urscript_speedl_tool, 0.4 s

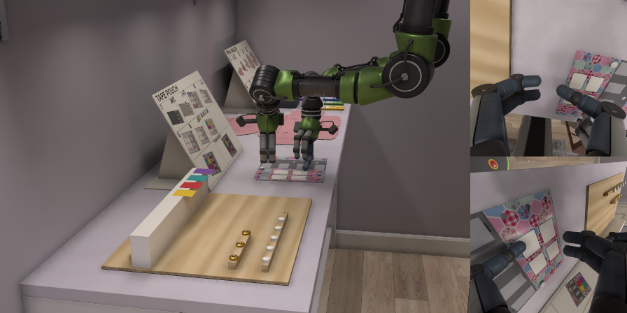R 180 524 1623, -25 73 -63, -27 -68 -68, 53, tips 0 -42 133, 12 28 130, -12 28 131. L 78 485 1532, 0 100 1, 9 -1 100, 21, tips 0 20 130, 12 -19 131, -12 -18 131. Base. Camera 562, -1 29 96, 100 3 0

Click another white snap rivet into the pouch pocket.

speedl(in_tool([-0.041, -0.154, -0.140, 0.68, 0.13, -0.19]), a=5) # right
rq_move(173) # right
set_thumb([0.000, 0.032, -0.008]) # right
set_index([0.000, 0.000, 0.000]) # right
set_middle([0.000, 0.000, 0.000]) # right
speedl(in_tool([-0.040, -0.316, -0.023, 0.00, -0.01, -0.21]), a=5) # left
rq_move(212) # left
set_thumb([0.000, 0.000, 0.000]) # left
set_index([0.000, 0.000, 0.000]) # left
set_middle([0.000, 0.000, 0.000]) # left
set_base([0.000, 0.000, 0.000])
